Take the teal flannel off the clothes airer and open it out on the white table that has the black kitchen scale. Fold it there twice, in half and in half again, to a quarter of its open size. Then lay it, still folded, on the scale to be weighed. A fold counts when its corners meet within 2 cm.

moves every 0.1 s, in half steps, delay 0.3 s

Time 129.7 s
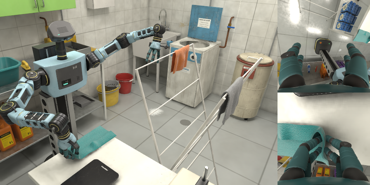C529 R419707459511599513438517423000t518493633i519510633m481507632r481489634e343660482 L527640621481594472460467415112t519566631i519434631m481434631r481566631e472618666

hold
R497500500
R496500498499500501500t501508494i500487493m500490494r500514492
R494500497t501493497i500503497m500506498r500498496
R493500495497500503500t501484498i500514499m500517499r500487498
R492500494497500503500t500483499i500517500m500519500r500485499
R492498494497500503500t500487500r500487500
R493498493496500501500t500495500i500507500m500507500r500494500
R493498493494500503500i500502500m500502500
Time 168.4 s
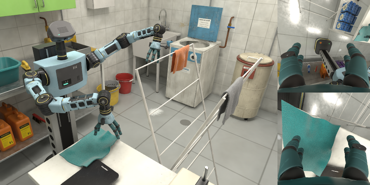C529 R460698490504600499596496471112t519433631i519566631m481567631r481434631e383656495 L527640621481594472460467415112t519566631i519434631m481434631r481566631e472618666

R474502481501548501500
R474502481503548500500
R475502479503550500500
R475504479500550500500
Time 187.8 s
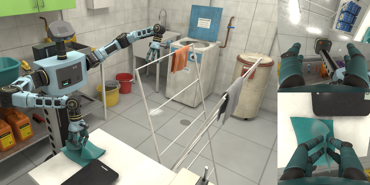C529 R429697464512596475436488424000t518494631i519510632m481512630r481499630e347638482 L527640621481594472460467415112t519566631i519434631m481434631r481566631e472618666

hold
R497502497
hold
hold
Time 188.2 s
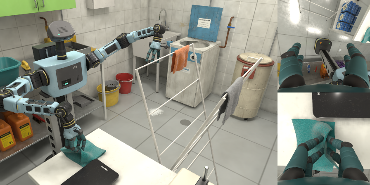C529 R428700461527595485439505421000t518494631i519510632m481512630r481499629e338642482 L527640621481594472460467415112t519566631i519434631m481434631r481566631e472618666

hold
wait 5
R499500501504498496500
R499500501509498492500
R497502500517494487500
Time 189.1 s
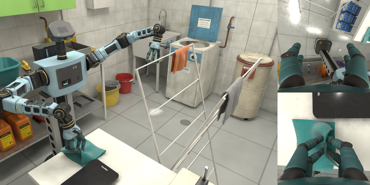C529 R428700460528595486439506421000t518494631i519510632m481512630r481499629e337643482 L527640621481594472460467415112t519566631i519434631m481434631r481566631e472618666

R497502497525490480500
R496502496529488476500
R496502493532486473500
R496502493532486473500
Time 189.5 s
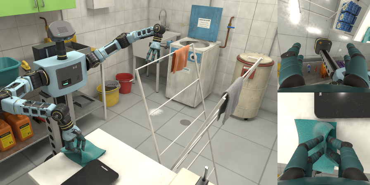C529 R428701461534594494442516420000t518494631i519510631m481512630r481499629e335644482 L527640621481594472460467415112t519566631i519434631m481434631r481566631e472618666

R497502494532486473500
R497502494532486473500
R497502494532488473500
R497502494526490478500
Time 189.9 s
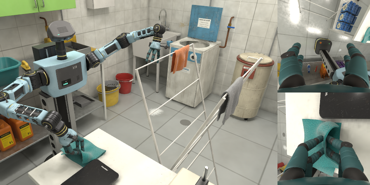C529 R428701460546588512451536420000t518494631i519510631m481512630r481499629e332647482 L527640621481594472460467415112t519566631i519434631m481434631r481566631e472618666

R497502497518494484500
R499500499510496490500
hold
hold
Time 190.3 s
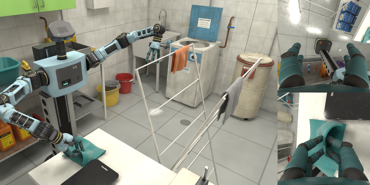C529 R428701459556577530463555425000t518494631i519510631m481513630r481499629e332650482 L527640621481594472460467415112t519566631i519434631m481434631r481566631e472618666

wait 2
R499502501
R497506503500500503500
R496514501501502507500
R493518501502502511500
